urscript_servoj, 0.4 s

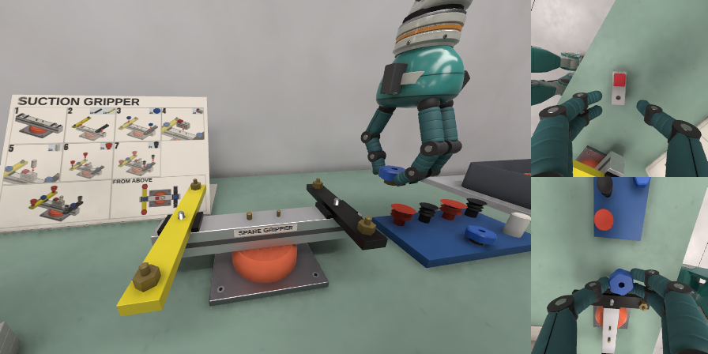R joints 77 93 -62 127 100 -86 -120, 345 -313 148, 0 0 -100, -99 11 0, 27, tips 0 -21 145, 12 22 146, -12 22 146. L joints 83 65 -69 121 -89 87 92, 381 179 102, 0 0 -100, 95 32 0, 48, tips 0 33 146, 12 -32 147, -12 -32 147. Torso joints 482. Base. Head -24 20. Camera 193 -38 228, 86 -38 -34, -41 -91 0
servoj([1.3398, 1.6145, -1.0864, 2.2223, 1.7507, -1.4933, -2.0935]) # right
rq_move(201) # right
set_thumb([0.000, -0.021, 0.145]) # right
set_index([0.012, 0.022, 0.146]) # right
set_middle([-0.012, 0.022, 0.146]) # right
servoj([1.4451, 1.1390, -1.2125, 2.1152, -1.5615, 1.5152, 1.6084]) # left
rq_move(158) # left
set_thumb([0.000, 0.033, 0.146]) # left
set_index([0.012, -0.032, 0.147]) # left
set_middle([-0.012, -0.032, 0.147]) # left
set_torso([0.482])
set_base([0.000, 0.000, 0.0000])
set_head([-0.4205, 0.3503])

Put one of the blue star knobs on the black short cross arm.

servoj([1.3603, 1.4957, -1.0732, 2.1947, 1.7250, -1.5303, -2.3069]) # right
rq_move(231) # right
set_thumb([0.000, -0.004, 0.138]) # right
set_index([0.012, 0.009, 0.141]) # right
set_middle([-0.012, 0.008, 0.141]) # right
servoj([1.4447, 1.1393, -1.2126, 2.1147, -1.5613, 1.5146, 1.6075]) # left
rq_move(157) # left
set_base([0.000, 0.000, 0.0003])
